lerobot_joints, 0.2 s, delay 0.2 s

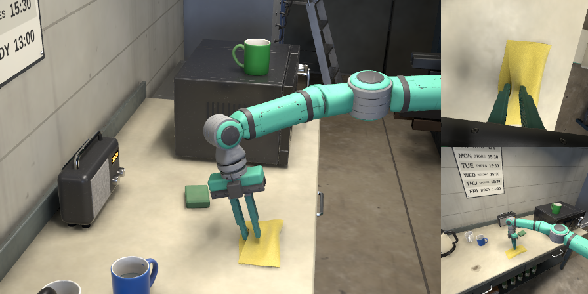R joints -2 88 -100 34 106 -96 -54, 750 250 28, -27 0 -96, -96 0 27, 20. Camera 633 1538 852, 14 -90 -42, -99 -16 2
{"j1.pos": -2.3, "j2.pos": 87.8, "j3.pos": -100.1, "j4.pos": 34.2, "j5.pos": 106.3, "j6.pos": -95.5, "j7.pos": -54.2, "grip.pos": 16}

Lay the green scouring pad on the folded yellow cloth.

{"j1.pos": -3.7, "j2.pos": 89.3, "j3.pos": -99.2, "j4.pos": 30.7, "j5.pos": 105.4, "j6.pos": -96.5, "j7.pos": -54.6, "grip.pos": 23}
